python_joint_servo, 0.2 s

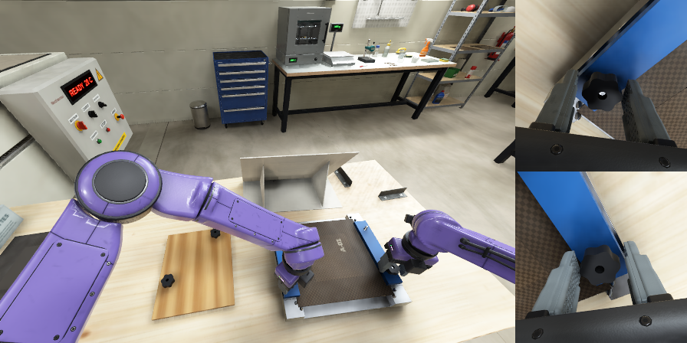R joints 51 102 111 127 -70 -84 -114, 344 -416 75, 0 1 -100, -24 -97 -1, 47. L joints 114 -9 61 101 94 65 118, 327 -108 77, 0 0 -100, 62 -79 0, 47. Torso joints 807. Base. Camera 133 -5 670, 74 -4 -67, -6 -100 0
right.servo_j([0.885, 1.786, 1.937, 2.222, -1.218, -1.472, -1.996])
right.gripper.move(0.047)
left.servo_j([1.998, -0.157, 1.064, 1.766, 1.639, 1.130, 2.051])
left.gripper.move(0.047)
torso.move(0.807)
base.move(0.000, 0.000, 0.000)

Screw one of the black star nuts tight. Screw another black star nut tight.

right.servo_j([0.886, 1.789, 1.932, 2.227, -1.226, -1.461, -2.451])
left.servo_j([2.003, -0.159, 1.059, 1.768, 1.645, 1.124, 2.507])
